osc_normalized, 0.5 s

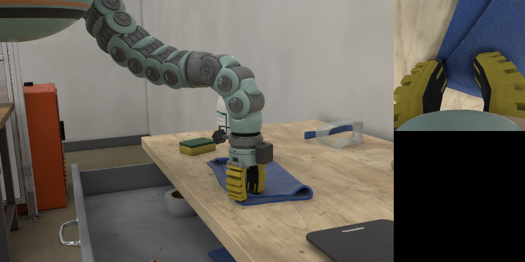R 196 -404 919, 0 0 -100, 96 -29 0, 30. Camera -608 -718 1233, 86 46 -21, 46 -89 -3

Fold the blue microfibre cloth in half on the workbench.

[0.001, 0.000, -0.024, 0.000, 0.000, 0.000, 0.34]
